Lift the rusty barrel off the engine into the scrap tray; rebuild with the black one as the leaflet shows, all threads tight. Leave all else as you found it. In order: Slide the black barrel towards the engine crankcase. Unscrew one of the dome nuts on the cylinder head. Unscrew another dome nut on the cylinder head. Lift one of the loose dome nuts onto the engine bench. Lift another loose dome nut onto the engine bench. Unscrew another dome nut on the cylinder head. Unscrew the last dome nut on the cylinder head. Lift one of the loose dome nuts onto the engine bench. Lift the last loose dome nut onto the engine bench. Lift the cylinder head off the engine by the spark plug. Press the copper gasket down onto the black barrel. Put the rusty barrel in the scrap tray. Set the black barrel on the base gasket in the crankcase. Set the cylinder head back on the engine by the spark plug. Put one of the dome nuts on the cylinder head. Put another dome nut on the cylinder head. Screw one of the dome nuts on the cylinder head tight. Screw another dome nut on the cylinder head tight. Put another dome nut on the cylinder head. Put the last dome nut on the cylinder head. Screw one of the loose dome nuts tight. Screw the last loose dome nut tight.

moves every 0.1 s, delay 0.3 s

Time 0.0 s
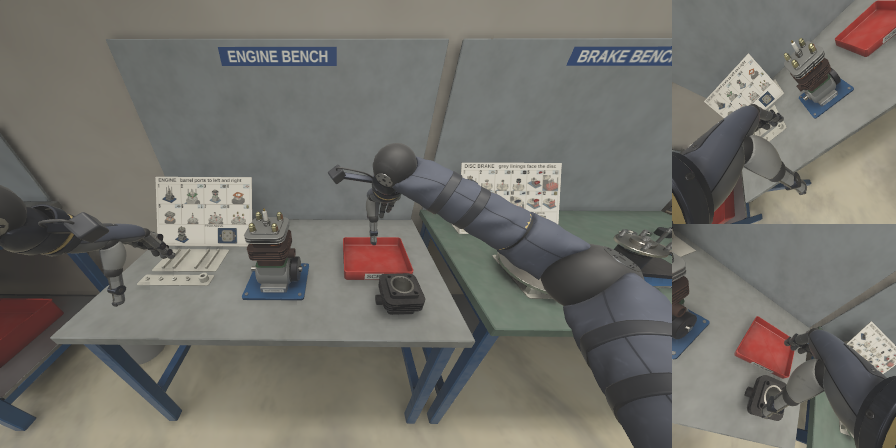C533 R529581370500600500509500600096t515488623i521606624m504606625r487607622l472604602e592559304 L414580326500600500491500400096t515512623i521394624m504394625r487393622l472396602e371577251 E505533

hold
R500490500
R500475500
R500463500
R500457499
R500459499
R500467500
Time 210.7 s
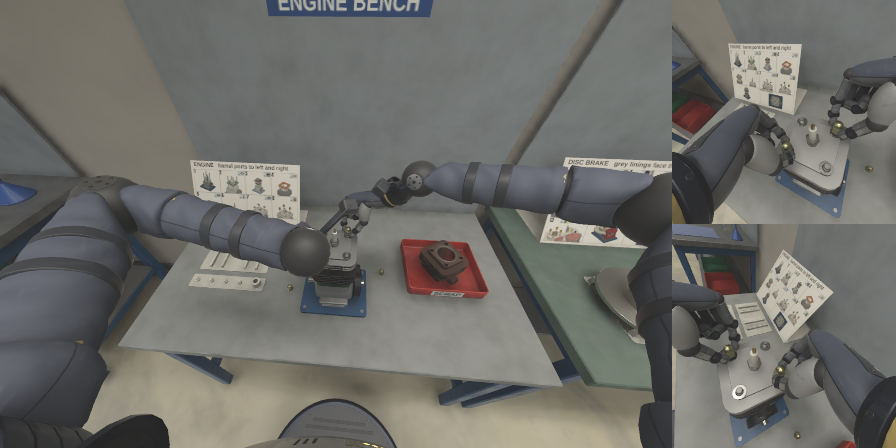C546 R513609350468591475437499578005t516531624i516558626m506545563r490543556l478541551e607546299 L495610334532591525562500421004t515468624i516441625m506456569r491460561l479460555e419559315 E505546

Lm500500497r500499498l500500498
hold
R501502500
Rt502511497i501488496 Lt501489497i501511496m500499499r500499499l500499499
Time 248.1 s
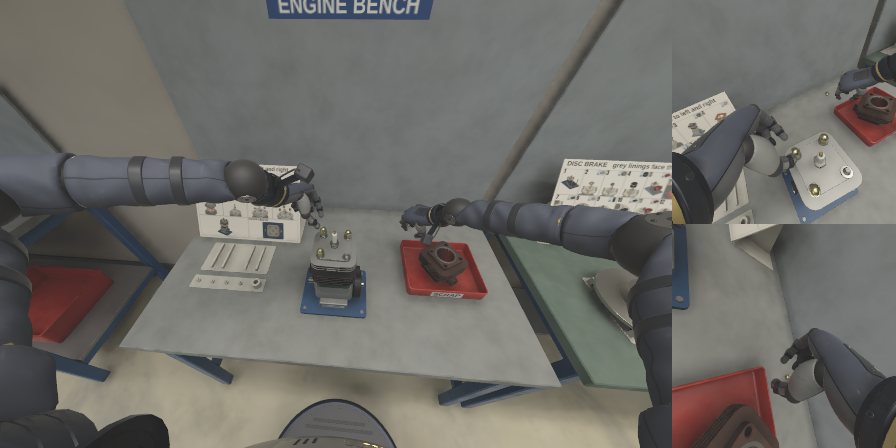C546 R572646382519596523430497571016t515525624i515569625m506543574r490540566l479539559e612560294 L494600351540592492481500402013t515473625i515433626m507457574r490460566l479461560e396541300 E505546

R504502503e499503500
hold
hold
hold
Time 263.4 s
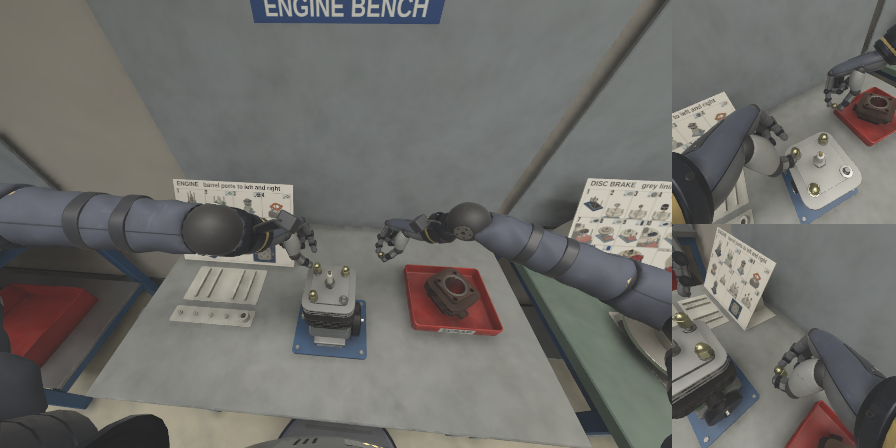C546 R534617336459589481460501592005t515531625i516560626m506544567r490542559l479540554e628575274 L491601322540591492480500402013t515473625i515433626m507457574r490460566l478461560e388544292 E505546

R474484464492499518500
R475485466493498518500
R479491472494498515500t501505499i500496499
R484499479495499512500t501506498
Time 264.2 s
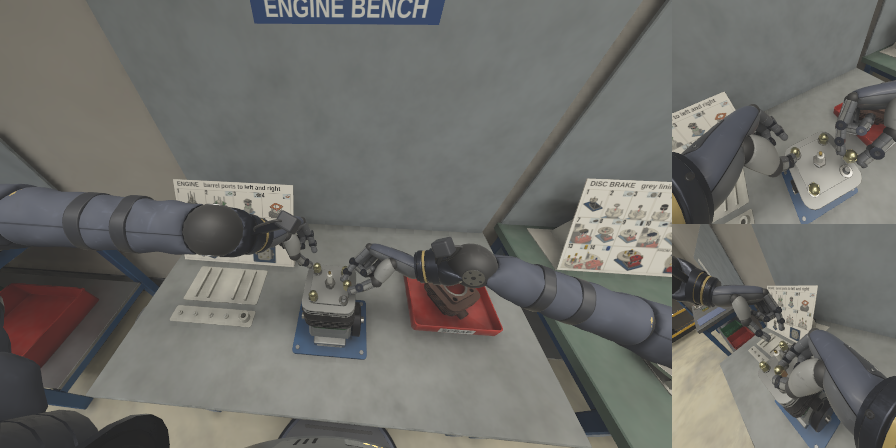C546 R512604307423552464457499590006t516532625i515560626m506544567r490542559l479540554e631582265 L491601322540591492480500402013t515473625i515433626m507457574r490460566l478461560e388544292 E505546

hold
hold
R501501499501500503500
R502502499501500505500
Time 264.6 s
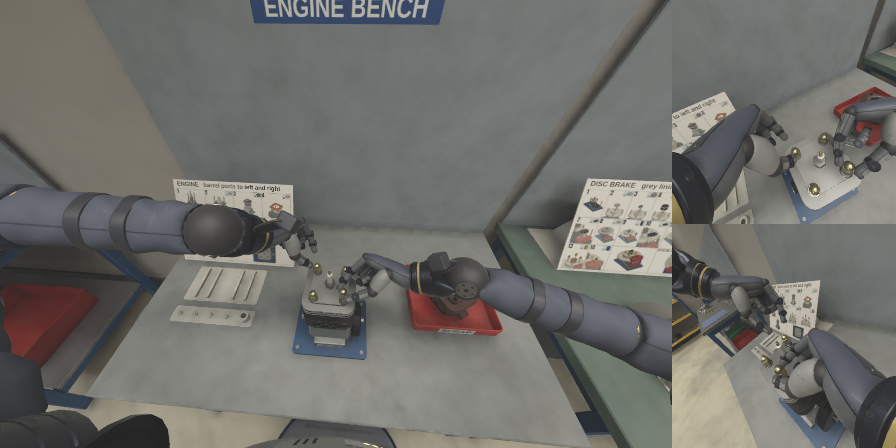C546 R510608305422550463457498590005t516532624i515560626m506544568r490542560l479541555e630585264 L491601322540591492480500402013t515473625i515433626m507457574r490460566l478461560e388544292 E505546

R502502499
R501502500
R500503500
R499503500
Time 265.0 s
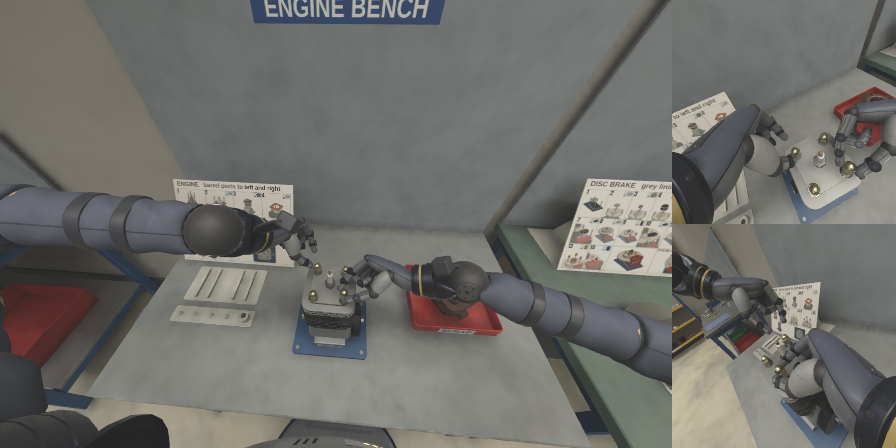C546 R511609305420547464457496590005t516532624i515560626m506544568r490542560l479541555e631586263 L491601322540591492480500402013t515473625i515433626m507457574r490460566l478461560e388544292 E505546

R499503500
R500504500
hold
R500502500501501500500t500505499
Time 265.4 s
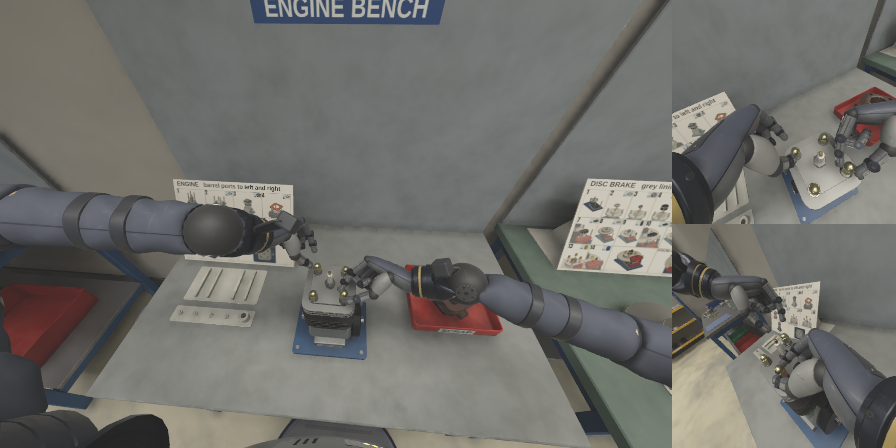C546 R511610305420547464457496590005t516532624i515560626m506544568r490542560l479541555e631586263 L491601322540591492480500402013t515473625i515433626m507457574r490460566l478461560e388544292 E505546

R501502499500505500500
R501501498500510500500
R500500497500514500500
R500500496500517500500
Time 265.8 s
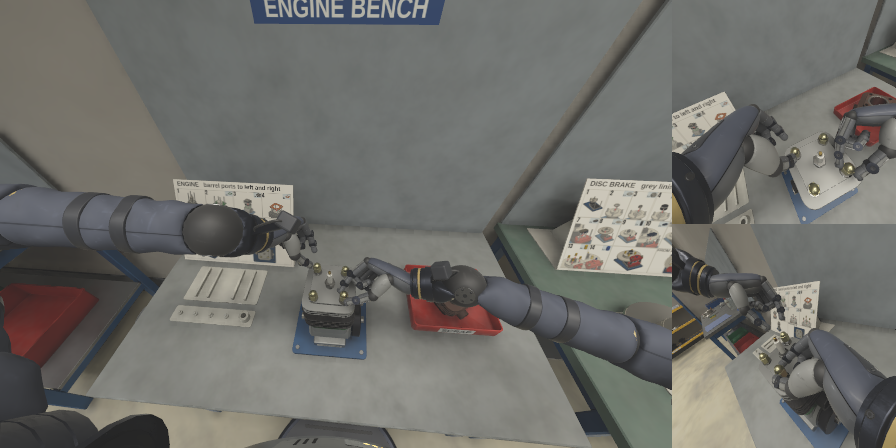C546 R511611305418547467460495591005t516532624i515560626m506544568r490542560l479541555e631587261 L491601322540591492480500402013t515473625i515433626m507457574r490460566l478461560e388544292 E505546

R500500496500518500500t499506499i501494498e485545463
R500500497500518500500i501493498
R500500499500513500500m500500499r500500499l500500499
R500500500
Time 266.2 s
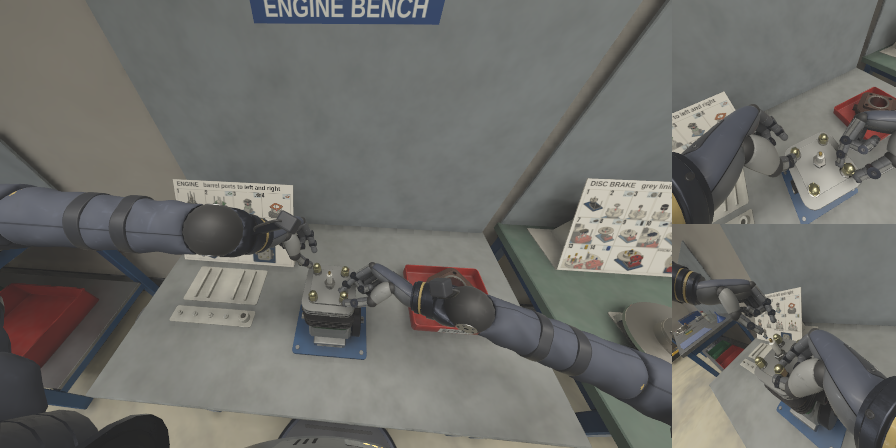C546 R511611304414548484479495598005t516532624i515561626m506544568r490542560l479541555e630595254 L491601322540591492480500402013t515473625i515433626m507457574r490460566l478461560e388544292 E505546

Rt500505498i501494498
hold
Rt500504499i501496499
Rt500502500i500499500
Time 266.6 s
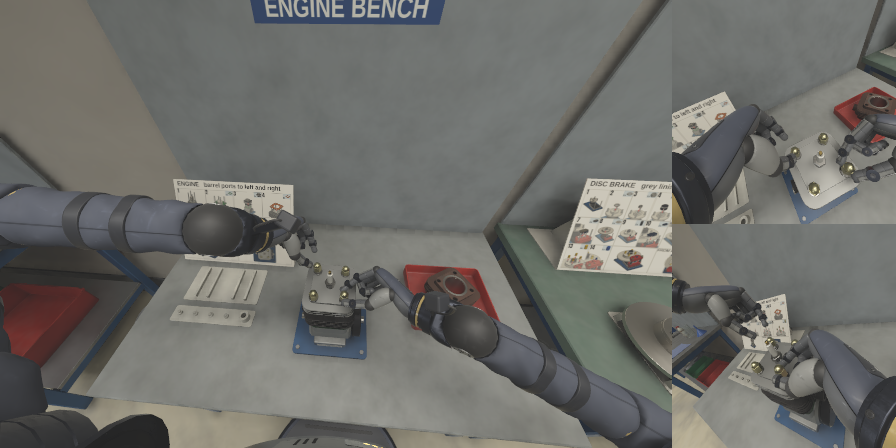C546 R511611305412547497494495600005t516532625i515560626m506544567r490542560l478541554e624607244 L491601322540591492480500402013t515473625i515433626m507457574r490460566l478461560e388544292 E505546

R500499500t500500501i500501500
Rt500498500i500502500
Rt500497500i499503500
Rt500496500i499504500
Rt500495500i499506500m500500502r500500502l500500502
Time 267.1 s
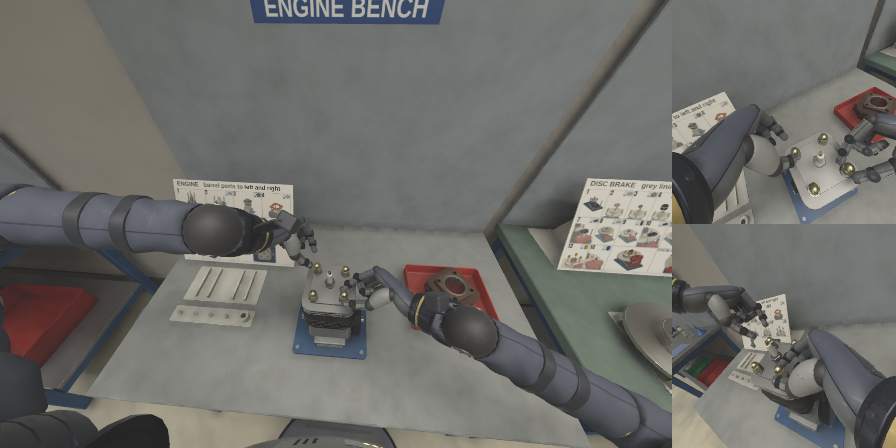C546 R511611305412547497494495600007t516531625i516561626m506544567r490542560l478540554e624607244 L491601322540591492480500402013t515473625i515433626m507457574r490460566l478461560e388544292 E505546

Rt500498500r500499504l500499504
Ri500502499m500500502r500499505
R500499500m500500502r500498503l501499503
R500493500500496498500m500500502r500500502
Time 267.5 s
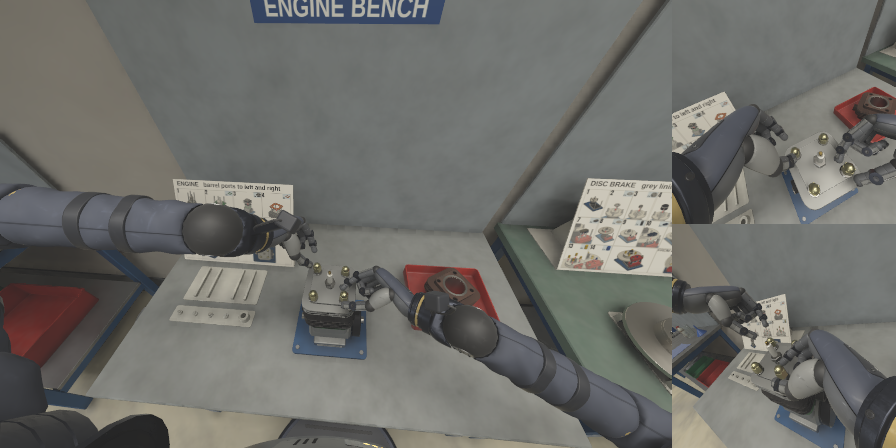C546 R511611305412547497494495600014t515526625i515566626m507544568r490541561l478540555e624607244 L491601322540591492480500402013t515473625i515433626m507457574r490460566l478461560e388544292 E505546

R499485501499492495500m500500502r500500502
R498484503498488492500m500500502l500500501
R498486503498485491500m500500502
R500491502498489494500
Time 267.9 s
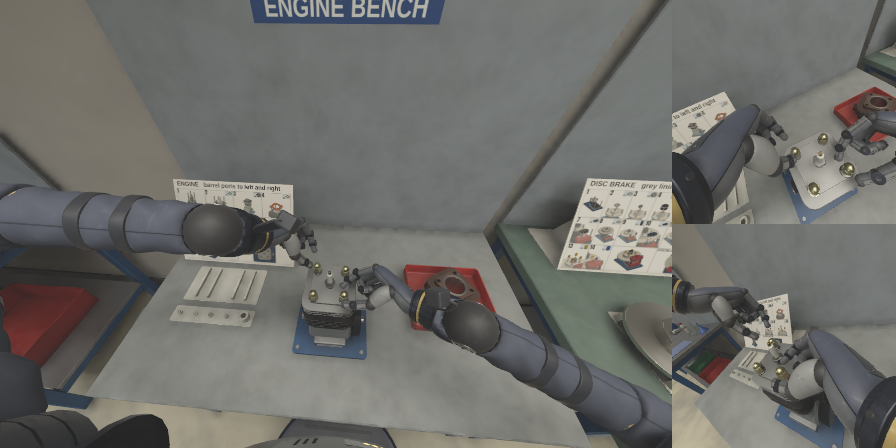C546 R511609305413549493489496599014t515526625i515567625m507544571r490540565l479539559e625605246 L491601322540591492480500402013t515473625i515433626m507457574r490460566l478461560e388544292 E505546

Rm500500502
hold
R500500499
hold
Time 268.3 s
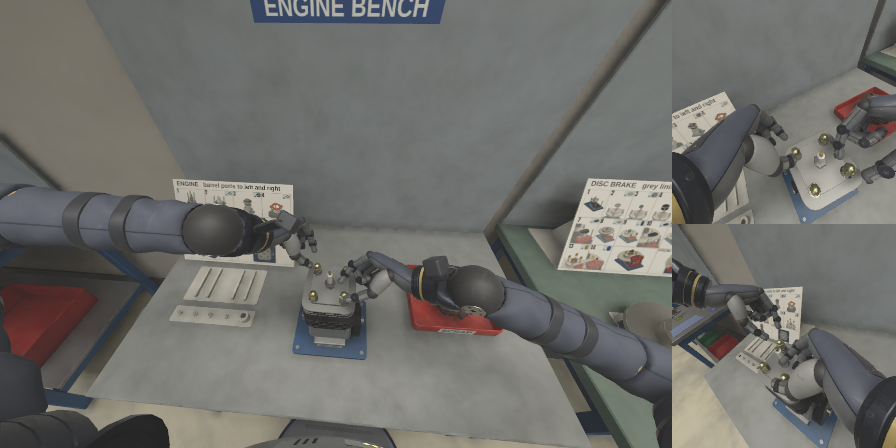C546 R511604305421557478473500596014t515526625i515567625m507544573r490540566l479539559e628595259 L491601322540591492480500402013t515473625i515433626m507457574r490460566l478461560e388544292 E505546

Rm499499501
hold
hold
hold
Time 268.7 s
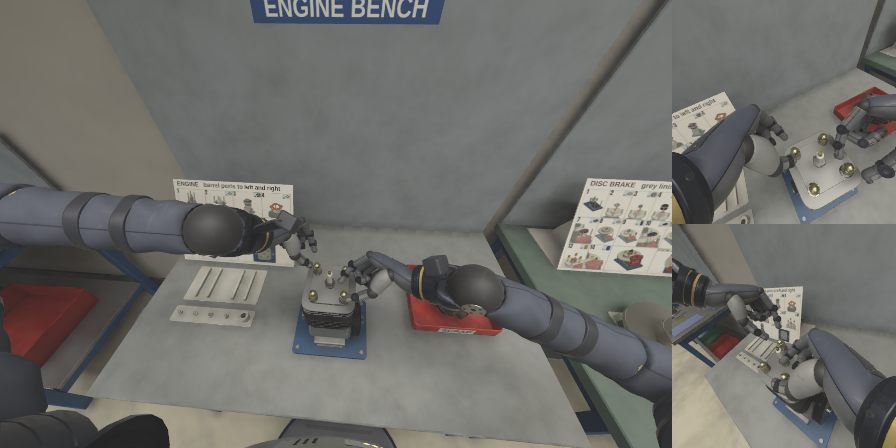C546 R511604305421557478473500596014t515526625i515567625m507544574r490540566l479539559e627594260 L491601322540591492480500402013t515473625i515433626m507457574r490460566l478461560e388544292 E505546

R500500501
R500501502 L500500502 B498500500
R500500504 L500500504 B496500500
R500499505 L501500505 B495500500
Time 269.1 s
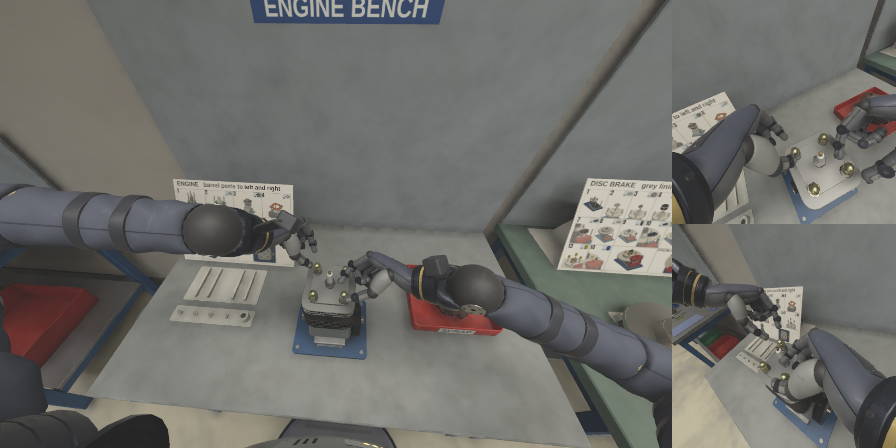C546 R511604305421557478473500596014t515526625i515567625m506543575r490540566l479539559e627594260 L491601322540591492480500402013t515473625i515433626m507457574r490460566l478461560e388544292 E505546

R500499506 L501499506 B493500500
R501500509 L501500509 B491500500
R501500510 L501500510 B489500500
R501500511 L501500511 B488500500
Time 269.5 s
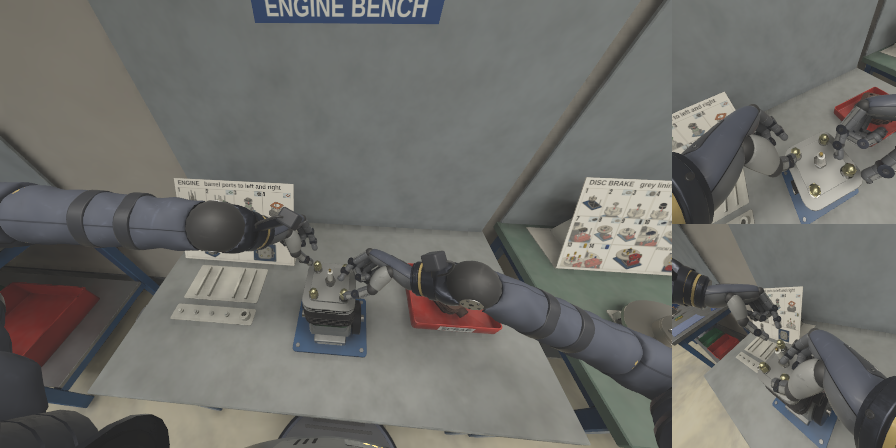C546 R511604307421557478473500596014t515526625i515567625m506543575r490540566l479539559e627594261 L492601324540592492480500402013t515473625i515433626m507457574r490460566l478461560e388544293 E505546

R501500513 L501499513 B487500500
R501500514 L501499514 B486500500
R501500515 L501500515 B485500500
R501499515 L501500515 B485500500
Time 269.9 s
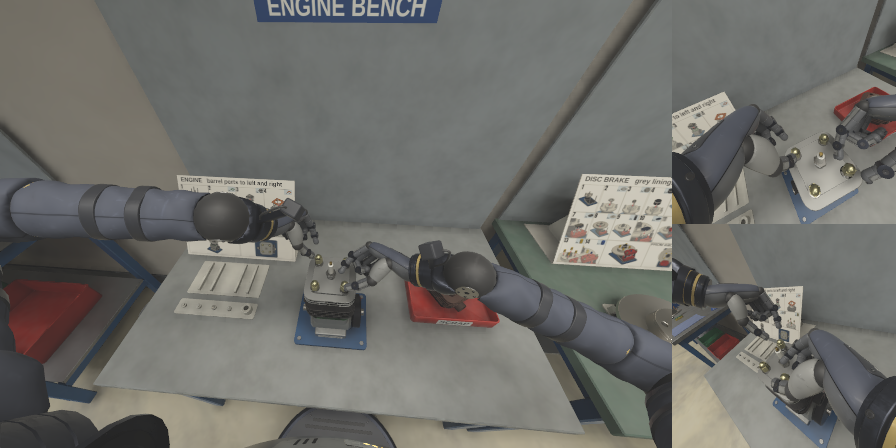C546 R511604312421557477473500596014t515526625i515567625m506543575r490540566l479539559e626594263 L492601329540592492480500402013t515473625i515433626m507457574r490460566l478461560e389544294 E505546

R502499515 L502500515e506496505 B484500499
R502500516 L501500515 B484500499
R502500515 L501499515 B484500500
R501500515 L501499515 B485500500
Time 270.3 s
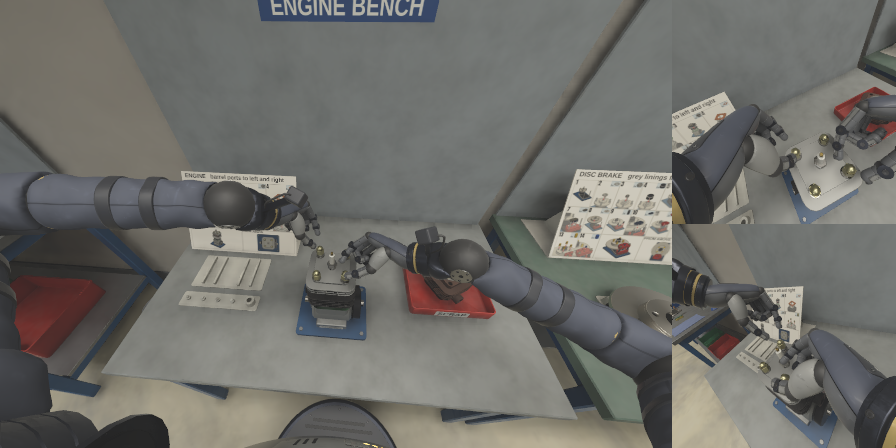C546 R511604318421557477473500596014t515526625i515567625m506543575r490540566l479539559e625593267 L493601336540591492480500402013t515473625i515433626m507457574r490460566l478461560e391544296 E505546

R501500515 L501500515 B486500500
R501500514 L501500514 B486500500
R501500513e499496506 L501500512 B487500500
R501500510 L501500510 B489500500
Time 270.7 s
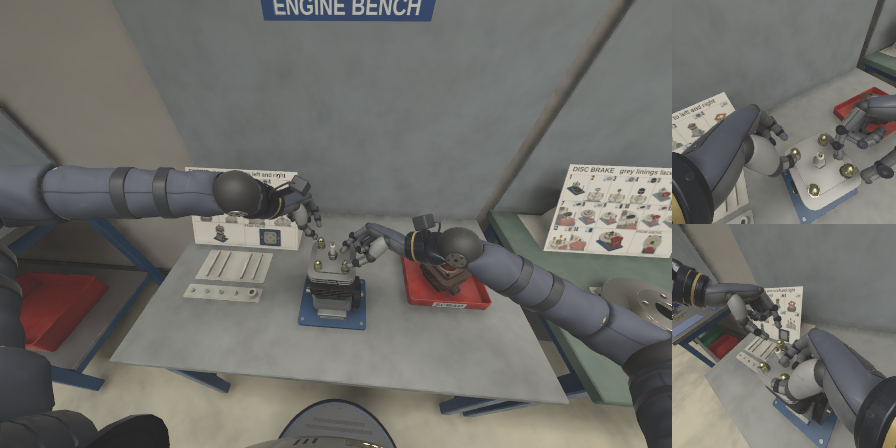C546 R512604326421557477473500596014t515526625i515567625m506543575r490540566l479539559e624593270 L493601343539592492480500402013t515473625i515433626m507457574r490460566l478461560e393543298 E505546

R501500509 L501500509 B491500500
R501500509 L501500509 B492500500
R501500507 L500500507 B493500500
R500500505 L500500504 B495500500
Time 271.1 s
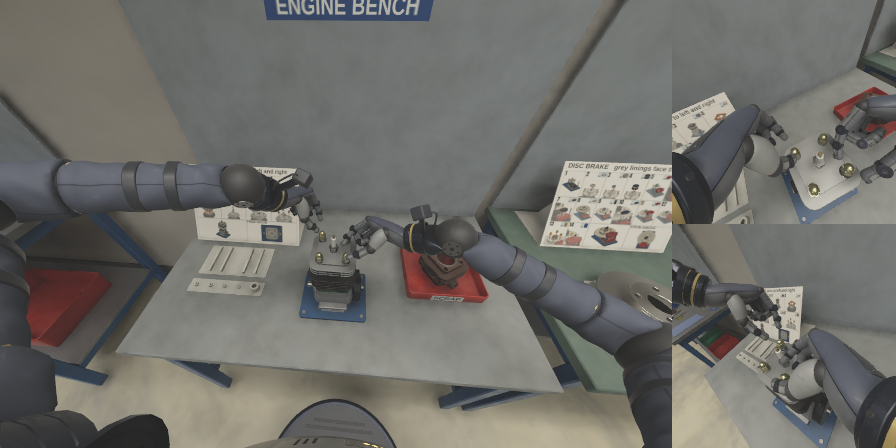C546 R513604331421557477473500596014t515526625i515567625m506543575r490540566l479539559e622591272 L493601348540592492480500402013t515473625i515433626m507457574r490460566l478461560e395543300 E505546

L501500502
R500500501
hold
hold
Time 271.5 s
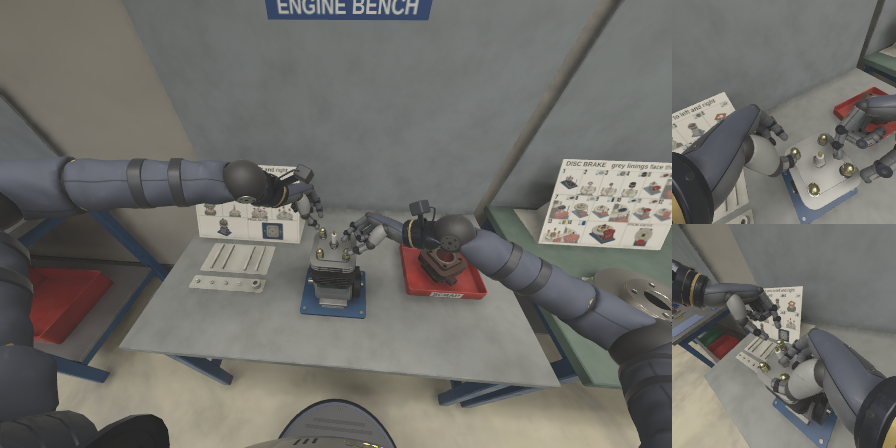C546 R513604333421557478473500596014t515526625i515567625m506543575r490540566l479539559e621591273 L494600350540592492480500402013t515473625i515433626m507457574r490460566l478461560e396543300 E505546

hold
hold
R499499498500505493500 L503508499
R498499497500511486500 L506516499
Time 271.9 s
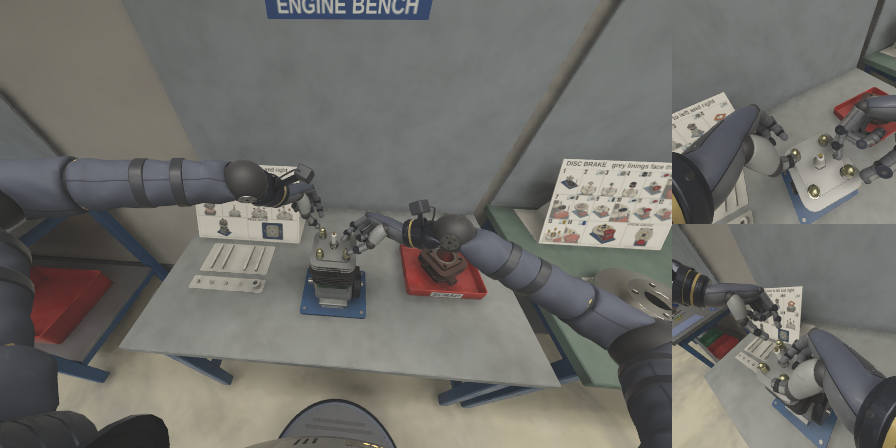C546 R513604333421557478473500596014t515526625i515567625m506543575r490540566l479539559e621591273 L494601351540592492480500402013t515473625i515433626m507457574r490460566l478461560e396543300 E505546

R498499498501514484500 L505517500
R498499498501514484500 L502515500
R498499498501513484500 L500514499
R498499498501513483500 L500513499
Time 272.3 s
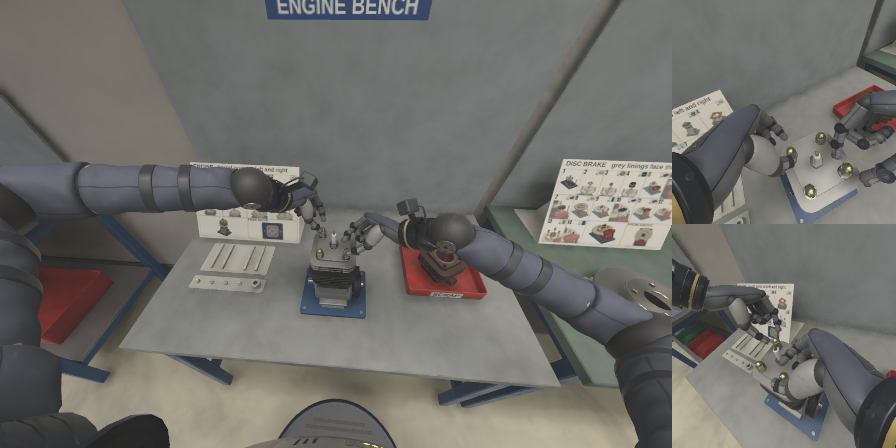C546 R512605333427567486484503599014t515526625i515567625m506543575r490540566l479539559e620590275 L495605350539592492480500402013t515473625i515433626m507457574r490460566l478461560e397545301 E505546

R497499498501513483500 L500508500
R497501498501513484500
R498505498500510487500
R498509498500507491500
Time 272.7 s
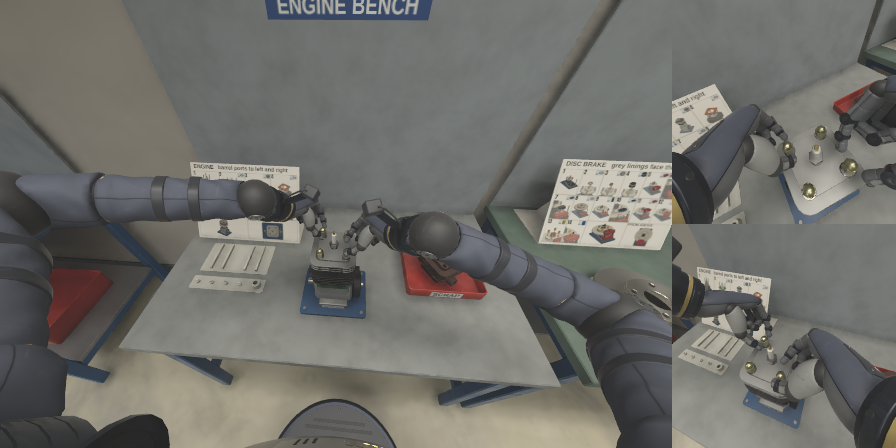C546 R512605333445583501505503600014t515526625i515567625m506543575r490540566l479539559e613590284 L496611350539592492480500402013t515473625i515433626m507457574r490460566l478461560e398548302 E505546

R499513499
R500515499500501498500
R501510500
hold
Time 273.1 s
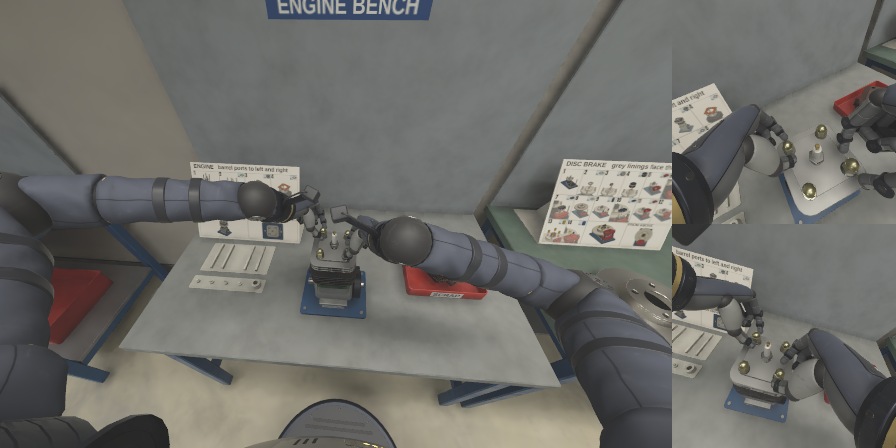C546 R512608332459591508519500598014t515526625i515567625m506543575r490540566l479539559e604589292 L496611350540592492480500402013t515473625i515433626m507457574r490460566l478461560e398549302 E505546

hold
hold
R500500499
hold
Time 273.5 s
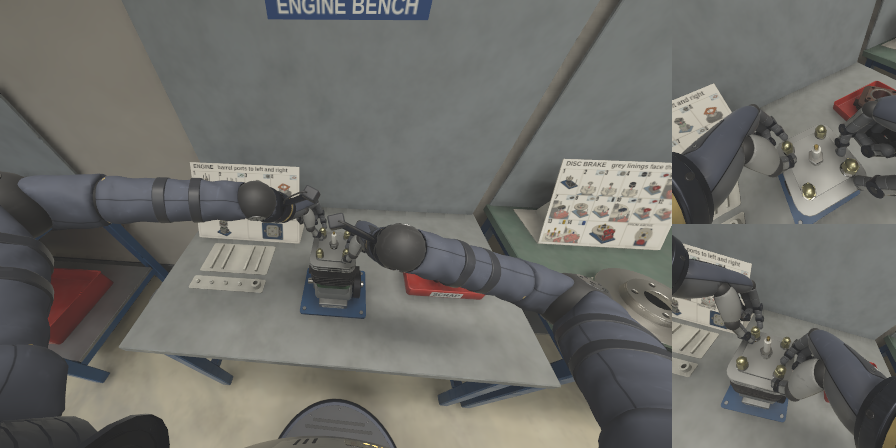C546 R512611332461591508520500598014t515526625i515567625m506543575r490540566l479539559e603590291 L496611350540592492480500402013t515473625i515433626m507457574r490460566l478461560e398549302 E505546

R501500499
R500500499
R500500499
hold
hold
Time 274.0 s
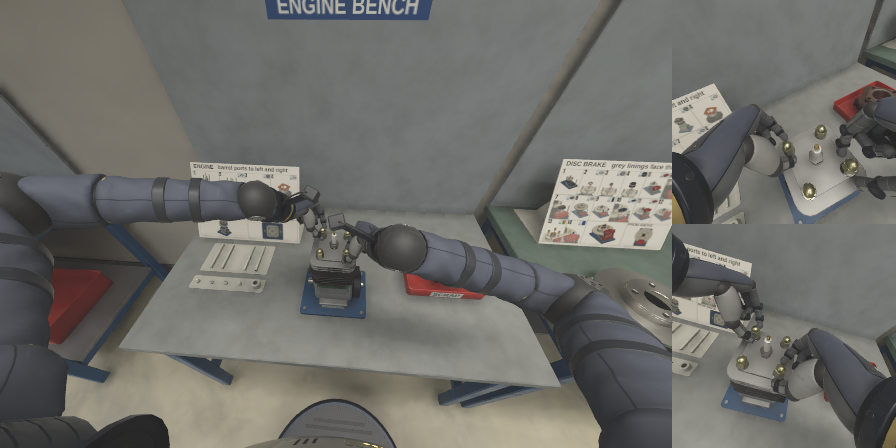C546 R512611332461592508520500598014t515526625i515567625m506543575r490540566l479539559e603590291 L496611350540592492480500402013t515473625i515433626m507457574r490460566l478461560e398549302 E505546

R493500502 L494500501
R488500502 L488500501
R492500493e495499504 L492499493
R501500484 L501499485
R516499487 L516500487e508499507
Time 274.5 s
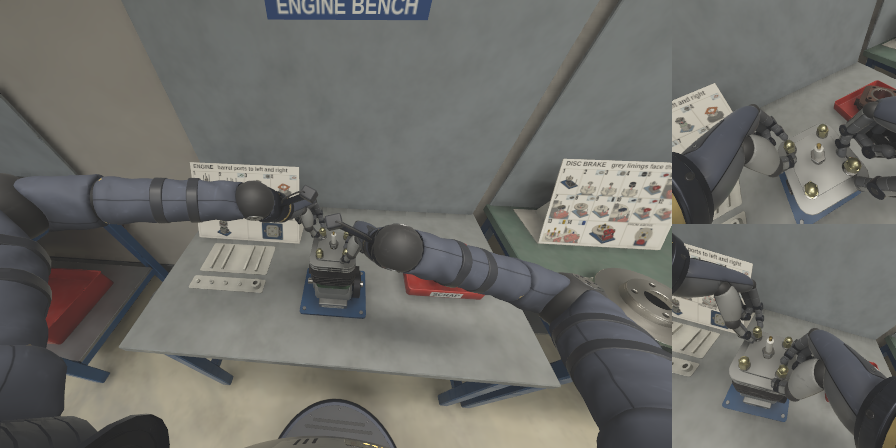C546 R510611332460591508520500598014t515526625i515567625m506543575r490540566l479539559e602591292 L494611350539592492480500402013t515473625i515433626m507457574r490460566l478461560e397549302 E505546

R526500496 L526500495i501502499e518499515
R522500509i500491499 L524500507i501506499e519499515
R509499519 L510500519i501506499e513497509
R489500521i500498500 L489500521i500501500
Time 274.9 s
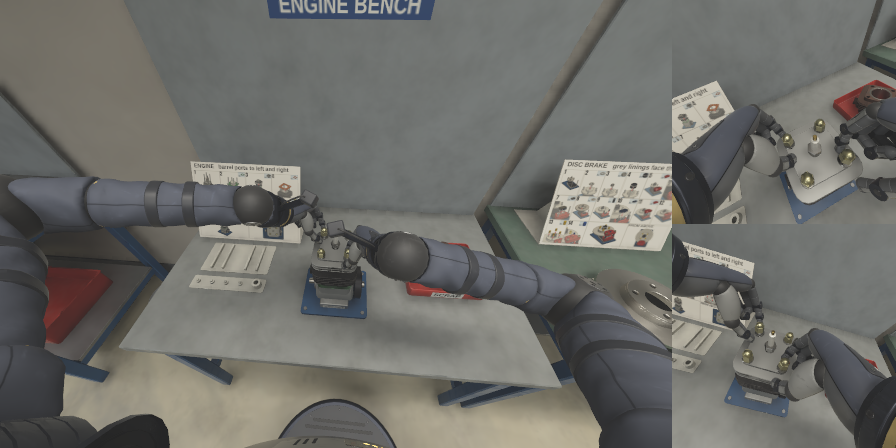C546 R514611328461592509520499598017t515526625i515574626m506543575r490540566l479539559e605590290 L497611347540591493481500402016t515473625i514427627m507457574r490460566l478461560e398549301 E505546

R475500516 L474500517500500499500
R474499503500500500500 L473500504
R479500492t509507499 L478500493
R492502484t505507499 L491500484t496492498
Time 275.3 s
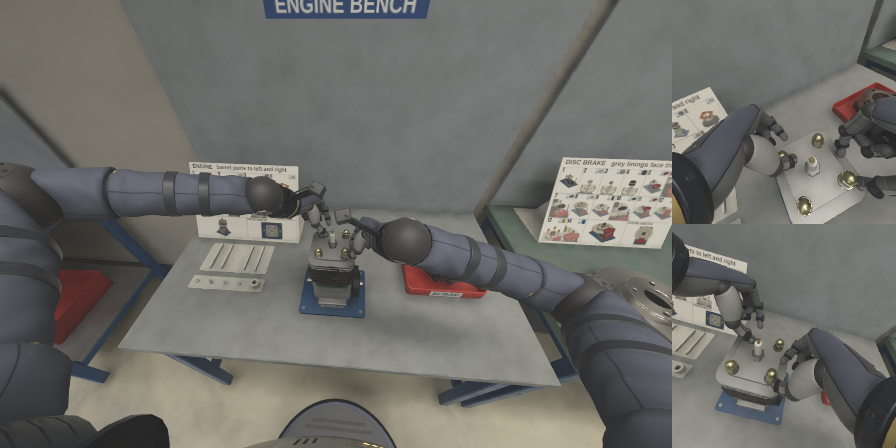C546 R513611336461592508519500598016t510523625i515566625m506543574r490540566l479539559e605589290 L497611353540591492480500402016t519476625i515434626m507457574r490460566l478461560e400547305 E505546

R507501478t501502500e508501494 L507501479t499498499
R521500483t499500500e520497488 L522500483
R528499494 L528499493
R524501507 L525500506
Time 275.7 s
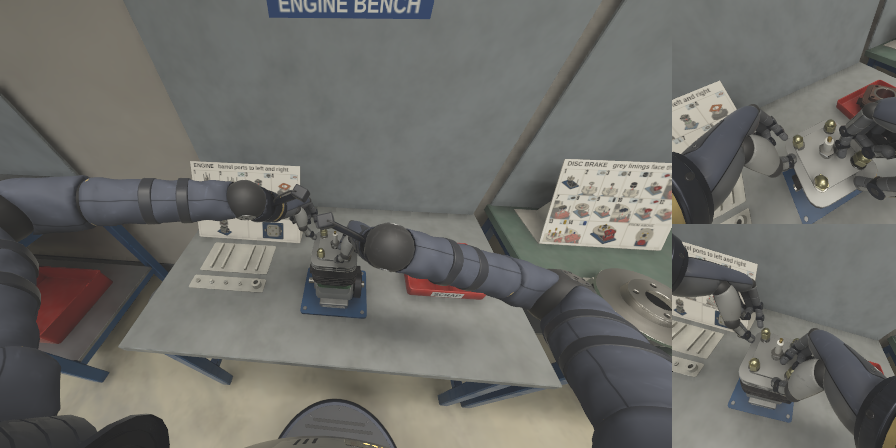C546 R509611331460592508519500598012t516527624i515566625m506543574r490540566l479539559e600591293 L492611349540591492481500402012t515472624i515433626m507457574r490460566l478461560e395548299 E505546

R512500517i500492499 L513500517i501507499
R493499521i500498500 L493499520i500502499e500495500
R477499518 L476500517e490494492
R473500505i500501500 L473500506i500499500
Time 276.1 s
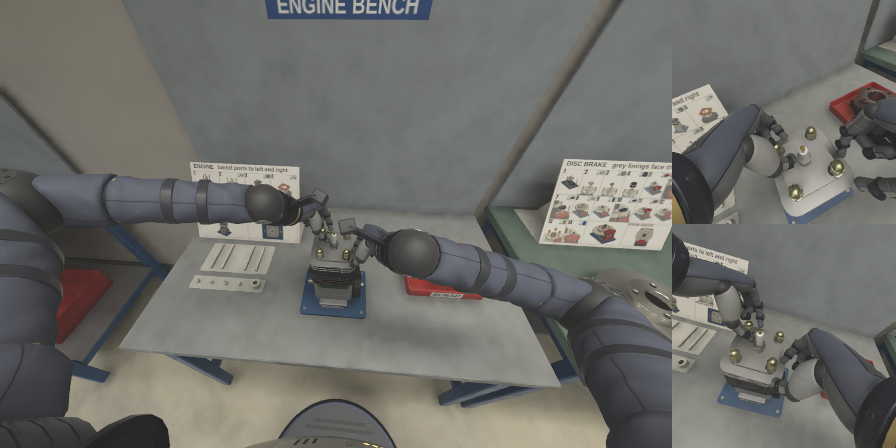C546 R516611331460591508519500598013t515527624i515567626m506543574r490540566l479539559e607590288 L500611349540592492480500402013t514473624i515432626m507457574r490460566l478461560e399549304 E505546

R476500494t509504501 L476500496
R487502485t509508500 L486501486t495492499
R502502478t502503500 L502501479t499497500
R520500482e519497490 L520500482t500499500
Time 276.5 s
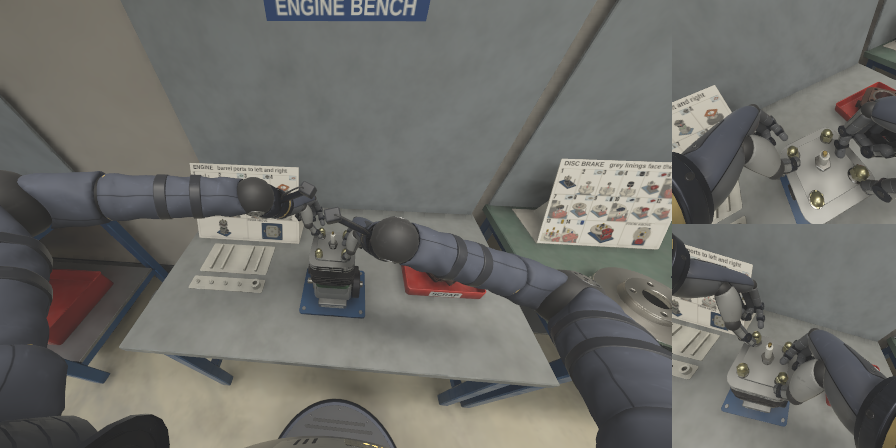C546 R509611336460591508519500598017t512523625i516566626m506543575r490540566l479539559e601590293 L493611354540591492481500402017t517477625i515434625m507457574r490460566l478461560e397548303 E505546

R530499491t499499500 L530499491t501501500
R526500506i499495499 L527499504e520498516
R515500516i499491499 L516500516i501507499e516496512
R496499521i499497500 L496499520i500502500e503496502
